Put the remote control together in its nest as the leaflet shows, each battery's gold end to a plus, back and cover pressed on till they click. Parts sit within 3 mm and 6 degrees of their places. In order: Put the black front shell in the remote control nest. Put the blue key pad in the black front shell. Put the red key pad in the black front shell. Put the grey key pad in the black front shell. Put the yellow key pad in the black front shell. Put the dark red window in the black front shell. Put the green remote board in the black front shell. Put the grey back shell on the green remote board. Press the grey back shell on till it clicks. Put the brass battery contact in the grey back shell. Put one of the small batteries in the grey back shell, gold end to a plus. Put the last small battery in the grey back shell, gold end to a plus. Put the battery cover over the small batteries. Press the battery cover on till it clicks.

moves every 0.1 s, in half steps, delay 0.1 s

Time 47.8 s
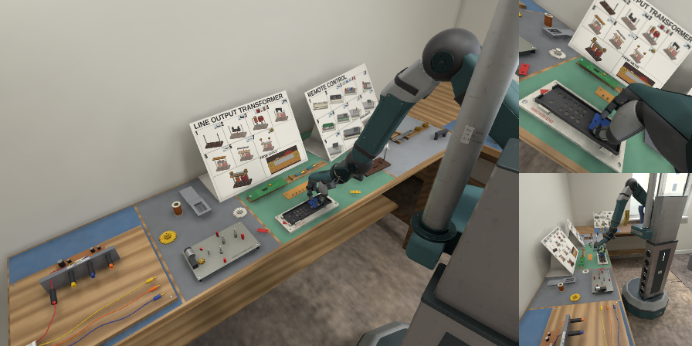C538 R535688450485598490444500583009t515530624i516564625m507544566e590557408

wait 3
R500502497
R499502496
R497504497
R499504499
R500504500
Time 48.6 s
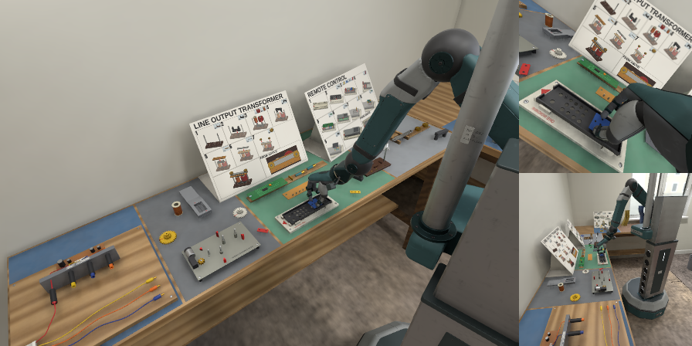C538 R534689449485598490444500583009t515530624i516564625m507544566e589558408

hold
R500502500
hold
hold
hold
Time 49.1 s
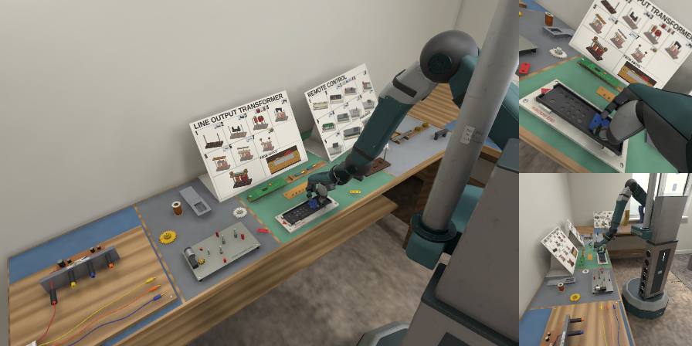C538 R534689449485598490444500583009t515530624i516564625m507544566e589558408

Rm500500501
Rt500501500i500499500m500500502
Rt500497500i500502500m500500505
Rt500496500i499503500
hold
Rt500496501m500500502
R501496499500500500500i500503501m499500502
R501486499t500496501m499500502
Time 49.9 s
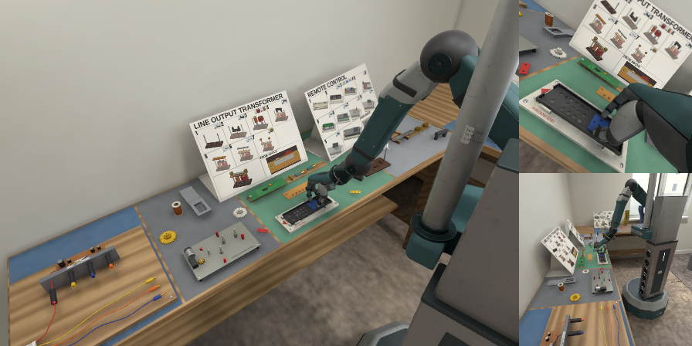C538 R534689449485598490444500583012t515528624i515566625m507543572e589558408

R501474499m500500502
R500464500
R500468500t500501500i500499500
hold
hold
